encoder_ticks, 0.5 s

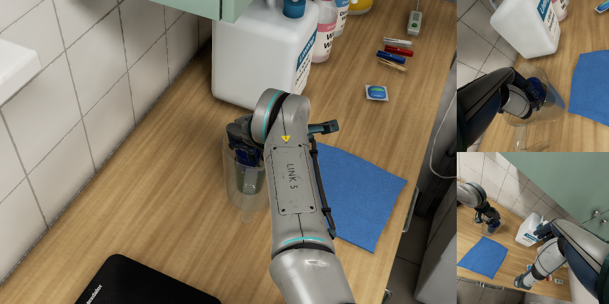R joints 170 34 50 86 -22 -95 60, 479 -138 431, 0 0 -100, 99 12 0, 93, tips 15 -10 122, 21 103 119, 4 105 123, -13 105 119, -28 101 98. L joints 108 34 75 81 -67 -65 36, 650 67 108, -5 2 -100, -87 49 5, 3, tips 15 -38 122, 23 -55 121, 6 -56 122, -8 -28 65, -17 -31 56. Torso joints 780. Camera 285 568 812, 44 -50 -74, -73 -68 3
3978,2433,2622,3028,1793,963,2734,93,15,-10,122,21,103,119,4,105,123,-13,105,119,-28,101,98,3281,2431,2904,2965,1289,1306,2463,3,15,-38,122,23,-55,121,6,-56,122,-8,-28,65,-17,-31,56,780

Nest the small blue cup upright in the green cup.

3979,2433,2622,3029,1793,963,2734,93,15,-10,122,21,103,119,4,105,123,-13,105,119,-28,101,98,3307,2435,2943,2955,1314,1262,2467,14,15,-32,122,23,-63,123,6,-63,123,-8,-30,70,-17,-31,64,780
